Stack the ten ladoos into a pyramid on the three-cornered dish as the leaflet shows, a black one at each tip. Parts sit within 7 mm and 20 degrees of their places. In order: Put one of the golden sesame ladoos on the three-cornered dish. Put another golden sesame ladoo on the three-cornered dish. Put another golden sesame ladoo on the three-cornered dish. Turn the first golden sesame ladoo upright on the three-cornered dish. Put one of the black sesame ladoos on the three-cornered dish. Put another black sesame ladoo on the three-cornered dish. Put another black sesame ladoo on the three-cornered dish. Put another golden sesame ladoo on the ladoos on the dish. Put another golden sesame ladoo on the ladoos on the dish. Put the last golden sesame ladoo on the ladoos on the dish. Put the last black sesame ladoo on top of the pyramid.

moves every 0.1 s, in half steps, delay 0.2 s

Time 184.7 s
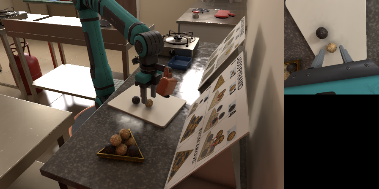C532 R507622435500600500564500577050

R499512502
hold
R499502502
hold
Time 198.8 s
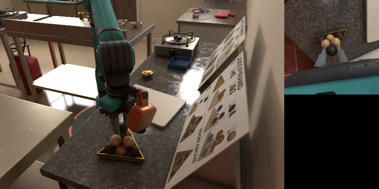C532 R485611377501600500564499577034

R500510503
hold
hold
hold
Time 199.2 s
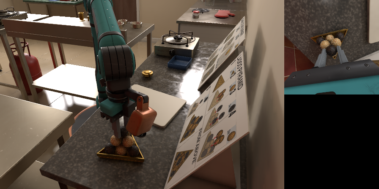C532 R485614377501600500564499577034

R500500500
R498500499500500500514
R498500499500500500512
hold
hold
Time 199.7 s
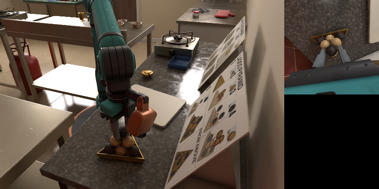C532 R485614377501600500564499577047

R500496503
R500492503
R500486503
R500476503
R499468504500500500540
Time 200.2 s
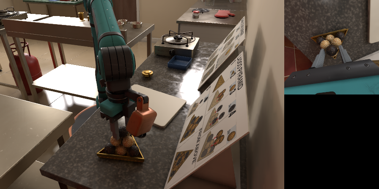C532 R485614377501600500564499577046

R498458503500500500540
R499448502500500500540
R499440504500500500530
R498436509
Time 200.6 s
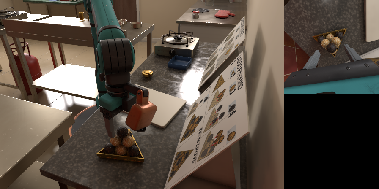C532 R485608377501600500564499577086

R496434515
R494434521
R491436531
R489442542
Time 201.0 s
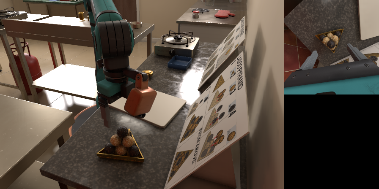C532 R484597379501600500564499577107

R486450555
R482458564
R482468567
R485476559
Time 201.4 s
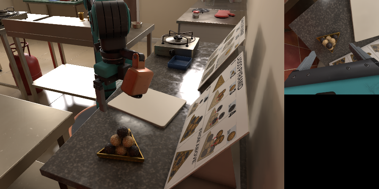C532 R482588386501600500564499577110

R490486540
hold
R498498506
hold
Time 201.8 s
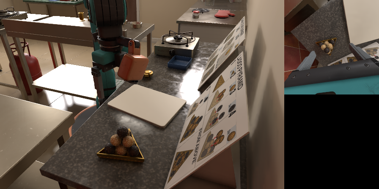C532 R480584395501600500564499577110

R500498503
hold
hold
hold
